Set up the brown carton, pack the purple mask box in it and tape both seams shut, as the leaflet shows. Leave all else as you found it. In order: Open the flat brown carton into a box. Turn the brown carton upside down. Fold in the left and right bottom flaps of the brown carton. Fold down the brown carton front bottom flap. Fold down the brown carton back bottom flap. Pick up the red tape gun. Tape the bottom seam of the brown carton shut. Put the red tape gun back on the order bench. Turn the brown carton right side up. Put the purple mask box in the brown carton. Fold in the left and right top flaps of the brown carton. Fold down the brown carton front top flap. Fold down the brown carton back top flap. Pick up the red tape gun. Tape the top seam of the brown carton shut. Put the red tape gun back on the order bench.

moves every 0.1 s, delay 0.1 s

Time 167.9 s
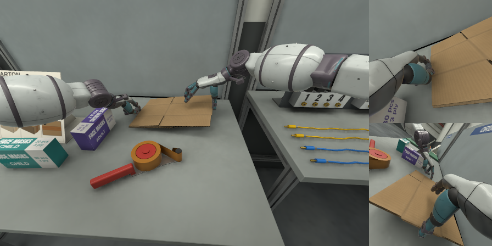C539 R515588407479598504404478519119t521484651i530630654m506630654e612526310 L427611403520598506507504400000t545404618i539364650m508450581e352532283 E500538

R497500500 L504503499
L505504499499504499500i507504501
R496499501t500514504
R496499501t500514504 Li507505501
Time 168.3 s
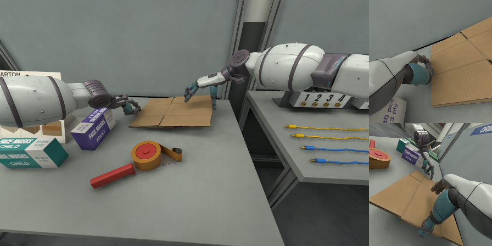C539 R515588407479598504404478519119t522484651i530630654m506630655e612526310 L427611404521598506506504400000t545404618i540363650m508450581e351532283 E500538

R496498501t500515504 L506503499499504499500
R496499501
R495498501t500516504 L507503499
R495498500 Li507506502
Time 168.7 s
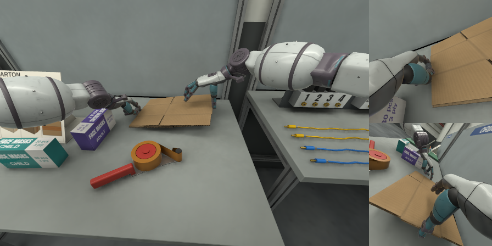C539 R515587407479598504404479519119t522484651i530630654m506630654e611525310 L427611403522597506506505400000t545404618i539363649m508450581e351533282 E500538

R495498500t500517505 L507503499499505499500
R495499501t500518505 L507503499i508507502
R495498501t500519505 L508503499
R495497501t500520505 L509502499499505499500
